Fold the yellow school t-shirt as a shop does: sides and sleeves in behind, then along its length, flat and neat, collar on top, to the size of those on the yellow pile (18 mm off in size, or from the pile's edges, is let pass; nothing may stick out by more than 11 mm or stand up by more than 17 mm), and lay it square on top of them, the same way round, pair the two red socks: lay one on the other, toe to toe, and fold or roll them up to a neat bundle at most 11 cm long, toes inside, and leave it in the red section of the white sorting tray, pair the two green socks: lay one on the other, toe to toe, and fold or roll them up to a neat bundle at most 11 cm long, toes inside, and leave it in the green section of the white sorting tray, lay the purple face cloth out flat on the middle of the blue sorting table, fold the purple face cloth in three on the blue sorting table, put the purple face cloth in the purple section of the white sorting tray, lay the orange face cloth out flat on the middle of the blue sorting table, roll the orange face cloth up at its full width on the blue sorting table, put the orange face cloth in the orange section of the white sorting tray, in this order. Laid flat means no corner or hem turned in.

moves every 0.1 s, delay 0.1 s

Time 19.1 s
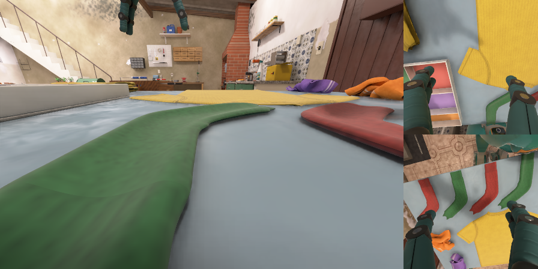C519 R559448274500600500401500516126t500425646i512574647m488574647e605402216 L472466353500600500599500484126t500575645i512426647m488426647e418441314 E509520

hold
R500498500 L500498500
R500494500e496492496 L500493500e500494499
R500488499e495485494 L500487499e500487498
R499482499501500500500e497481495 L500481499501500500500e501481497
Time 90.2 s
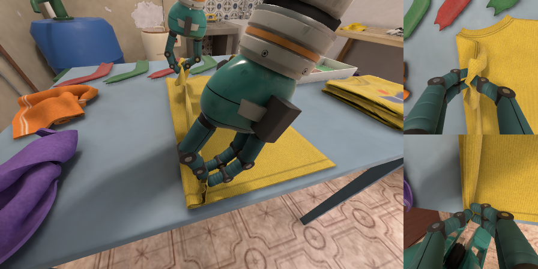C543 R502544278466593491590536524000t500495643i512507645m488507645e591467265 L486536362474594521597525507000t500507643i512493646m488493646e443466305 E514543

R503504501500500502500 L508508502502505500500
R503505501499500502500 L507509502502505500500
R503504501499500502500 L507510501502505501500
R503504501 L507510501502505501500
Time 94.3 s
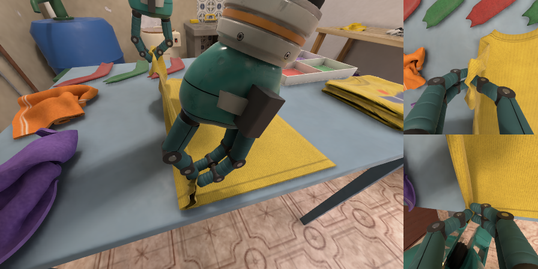C543 R498541277470595491592532525000t500495643i512507645m488507645e586464268 L467526358477596513595519526000t500507643i512493646m488493646e423459304 E514543

hold
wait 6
L503500501500501500500
R501501501 L506501502501503501500
R502502502500500501500 L510502503501504501500
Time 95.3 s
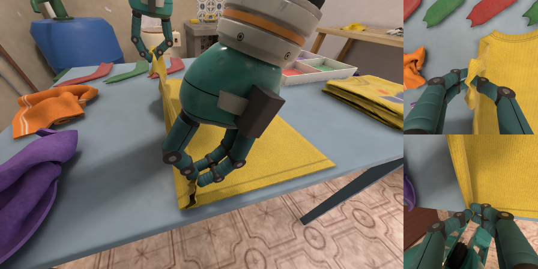C543 R498541277470595491592532525000t500495643i512507645m488507645e586464267 L468526358477596514595519525000t500507643i512493646m488493646e424459304 E514543

R503502502 L512503503501504501500
R503502501500500501500 L513504503501505501500
R503502501500500501500 L513504503502505501500
R504503502499500502500 L512504503502505501500
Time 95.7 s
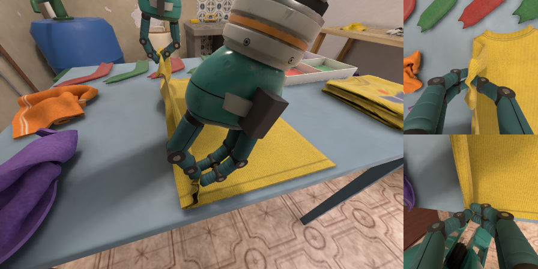C543 R499542277468594491591533525000t500495643i512507645m488507645e588465267 L473528360476596517596520519000t500507643i512493646m488493646e429460305 E514543

R504502502 L512504503501505501500
R503502501500500501500 L512506503501504501500
R503503501500500501500 L512507502501504501500
R503504501500500502500 L511508502501505501500
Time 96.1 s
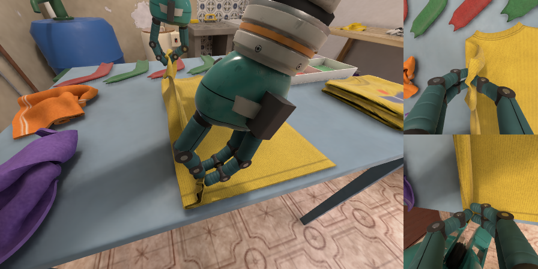C543 R500543278466594491590535525000t500495643i512507645m488507645e589466266 L477529361476595520597521513000t500507643i512493646m488493646e432461305 E514543

R503503501 L510508502502505501500
R503503500500500501500 L510508501502504501500
R504503501499500501500 L510509501501504501500
R504504501499500502500 L510510502501504501500
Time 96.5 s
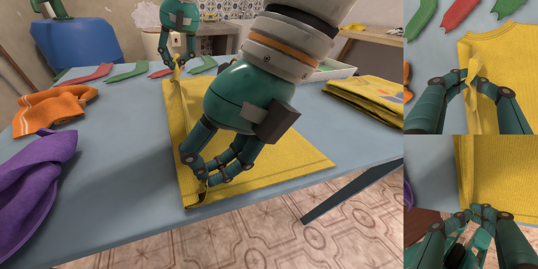C543 R502544278464593490590537525000t500495643i512507645m488507645e592468264 L483533362476594524597523507000t500507643i512493646m488493646e437463305 E514543

R503504502 L510510503501505501500
R503504501500500501500 L509510502501505501500
R503503500500500501500 L508510502501504501500
R503504500499500501500 L508511502501504501500
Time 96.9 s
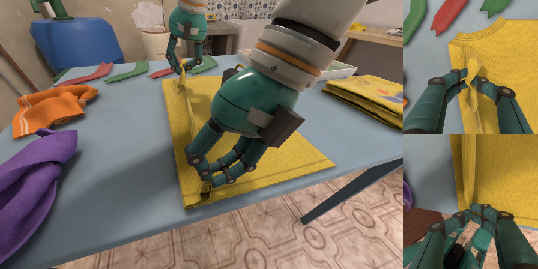C543 R503546279463592490589539524000t500495643i512507645m488507645e593470263 L487538363476593527597524500000t500507643i512493646m488493646e442466305 E514543

R502504500499500502500 L508510502501504501500
R503504500 L508510501501505501500
R503503500500500501500e503499498 L508510502502505500500
R503504500500500501500 L508511502502504500500
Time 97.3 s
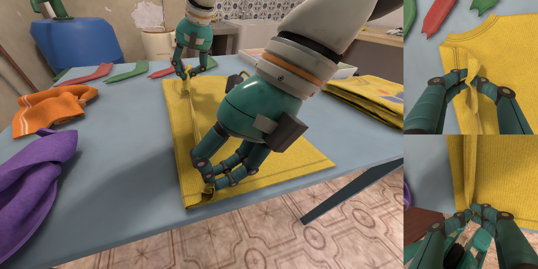C543 R504548279461591489588541524000t500495643i512507645m488507645e595471262 L490542363477593529596526494000t500507643i512493646m488493646e445469304 E514543

R503504501500500501500 L507511502501504501500
R502504500499500501500 L506511501501504501500
R502503500 L504509501501504501500
R501502500500500501500 L503507501
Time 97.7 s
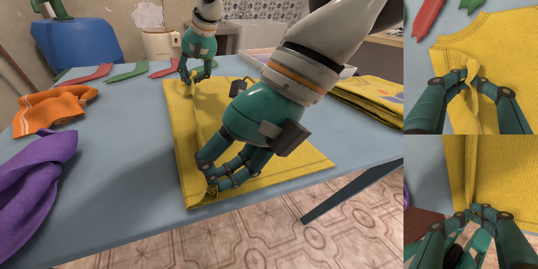C543 R505549279459591488587542524000t500495643i512507645m488507645e595472261 L493546364478592532596527490000t500507643i512493646m488493646e447471304 E514543

R501502501 L502505500500502500500
hold
hold
hold
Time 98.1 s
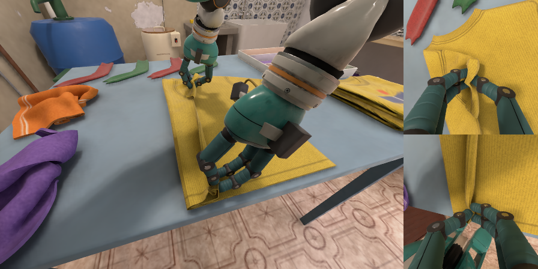C543 R506550279458590488587543524000t500495643i512507645m488507645e596472261 L494549364478592533595527487000t500507643i512493646m488493646e448472304 E514543

hold
R502499500501500495500t500507497i500493497m500493497 L502500500502499496500t500492496i500508496m500508496
R503498500503500490500t500499500i500499499m500499499 L504500500503499492500t500499499i500502499m500502499
R503498501504500488500t500486502i500511501m500511501 L504500500503500491500t500512502i500489501m500489501
R505499501504500487500t500490503i500506501m500506501 L504500499503500490500t500508502i500494501m500494501
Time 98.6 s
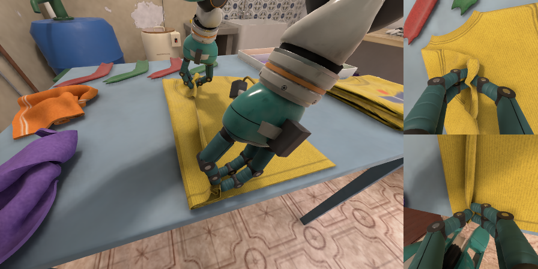C543 R507549279467594491591534525000t500494643i512508646m488508645e592468264 L495548364485592536597521488000t500508644i512492646m488492646e443472304 E514543

R507500501504500487500t500484502i500514501m500514501 L507501498502500490500t500516502i500485501m500486501
R508500501504500487500t500490501m500509501 L510500499502500490500t500510501i500491500m500491500
R509501502503500487500t500494500i500507500 L512500500503500490500t500506500
R510501503503500488500t500498500 L513501499503500491500
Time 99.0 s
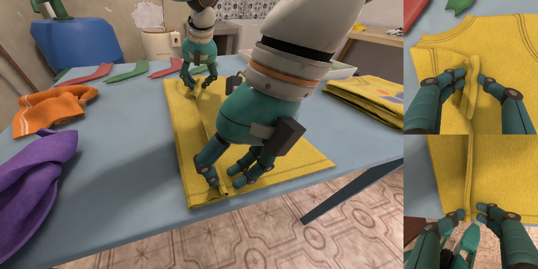C543 R510550280485599496595515526026t500478646i512521647m488520647e586463268 L499548364498592539599507489026t500523646i512479647m488480647e438473304 E514543

R511500504502500492500m500501500 L514501499
R513499504 L516500499500500498500
R514499504 L518500499
R514500503 L517499500
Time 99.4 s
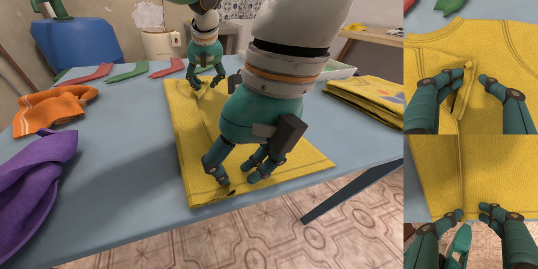C543 R516550282495600499596505526028t500477646i512522647m488522647e586461267 L505549364504591540599500489028t500523645i512478646m488478646e442474304 E514543

R513499503 L516497500
R514496504t500496500i500504500m500504500 L514496499t500504500i500496500m500496500
R515490504 L514490496
R517484504 L513482495
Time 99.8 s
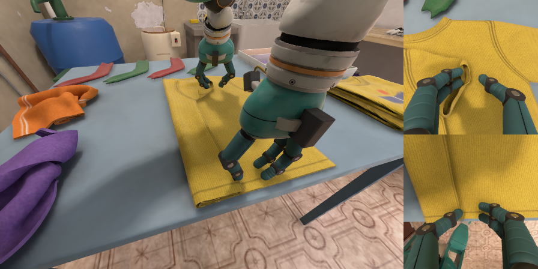C543 R522548283495600499596506526031t500475646i512524647m488523647e591459265 L512547363504591540599500489031t500525645i512476646m488476647e447473304 E514543

R519475504 L511474492
R521468505e517475487 L507470491t500501500
R522465506 L504466493
R520467505 L502469494
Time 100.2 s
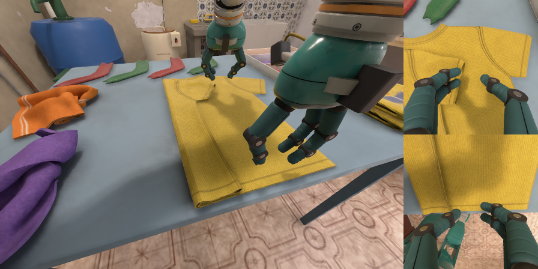C543 R530537285495600499596506526036t500473646i512526647m488526647e599450259 L516536360504591541599500489036t500527645i512474646m488474647e447466304 E514543

R512480503 L501481497500500500500
hold
R500500501
L500500500
